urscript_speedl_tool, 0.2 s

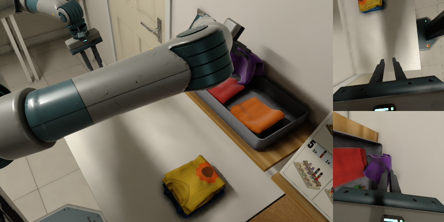R 276 600 850, 67 61 43, 51 -80 33, 8. L -285 774 960, 23 97 -9, -83 15 -54, 30. Base. Camera 1115, 0 73 69, 100 0 0

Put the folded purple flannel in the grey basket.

speedl(in_tool([0.001, -0.045, -0.034, 0.06, -0.03, 0.00]), a=5) # right
rq_move(245) # right
speedl(in_tool([0.000, 0.000, 0.000, 0.00, 0.00, 0.00]), a=5) # left
rq_move(196) # left
set_base([0.000, 0.000, 0.00])
